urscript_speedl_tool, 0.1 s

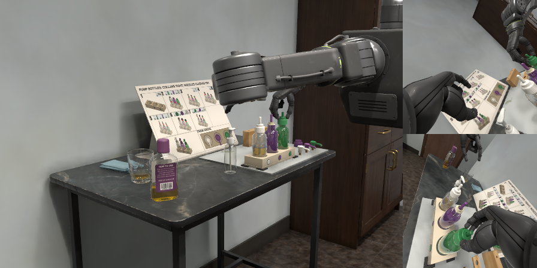R 285 237 1458, 0 100 0, -99 0 -15, 23, tips 12 22 105, 20 58 106, 5 57 106, -8 34 56, -18 32 50. L 82 175 1279, -7 77 64, 8 64 -76, 25, tips 6 -21 104, 17 -79 105, 5 -37 53, -9 -36 47, -17 -35 42. Base. Camera 397, 0 20 98, 100 1 0

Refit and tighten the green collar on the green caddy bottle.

speedl(in_tool([-0.009, -0.001, 0.026, 0.00, 0.00, 0.00]), a=5) # right
rq_move(230) # right
set_thumb([0.010, 0.079, -0.008]) # right
set_index([-0.009, -0.030, -0.009]) # right
set_middle([0.000, -0.035, -0.008]) # right
set_ring([0.000, -0.001, -0.013]) # right
set_little([0.000, 0.000, 0.000]) # right
speedl(in_tool([0.000, 0.000, 0.000, 0.00, 0.00, 0.00]), a=5) # left
rq_move(177) # left
set_thumb([0.000, 0.000, 0.000]) # left
set_index([0.000, 0.000, 0.000]) # left
set_middle([0.000, 0.000, 0.000]) # left
set_ring([0.000, 0.000, 0.000]) # left
set_little([0.000, 0.000, 0.000]) # left
set_base([0.000, 0.000, 0.00])
